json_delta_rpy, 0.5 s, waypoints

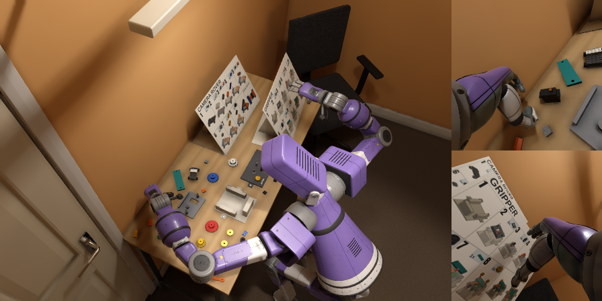R 479 -401 240, 57 -30 -77, 82 29 49, 96, tips 15 -12 123, 21 106 124, 4 106 125, -13 107 122. L 631 376 62, 12 -5 -99, -97 20 -13, 23, tips 17 -21 107, 17 -73 108, 7 -43 74, -10 -40 66. Base. Camera -132 691 1495, 42 -40 -82, -72 -70 -2

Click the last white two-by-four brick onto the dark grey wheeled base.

{"right": {"position": {"x": 0.1, "y": -0.2, "z": 0.0}, "thumb": {"thumb_x": -0.1, "thumb_y": 0.1, "thumb_z": 0.0}, "index": {"index_x": 0.0, "index_y": -0.1, "index_z": 0.0}, "middle": {"middle_x": 0.0, "middle_y": -0.1, "middle_z": 0.0}, "ring": {"ring_x": 0.0, "ring_y": -0.1, "ring_z": 0.0}}, "left": {"position": {"x": -4.5, "y": 30.1, "z": -38.1}, "rotation": {"roll": -6.8, "pitch": 8.9, "yaw": 4.7}, "thumb": {"thumb_x": -0.1, "thumb_y": 0.2, "thumb_z": 0.0}, "middle": {"middle_x": 0.0, "middle_y": 0.0, "middle_z": -0.3}, "ring": {"ring_x": 0.0, "ring_y": 0.0, "ring_z": 0.1}}, "base": {"forward": -0.2, "left": 0.0, "turn_left": 0.0}}
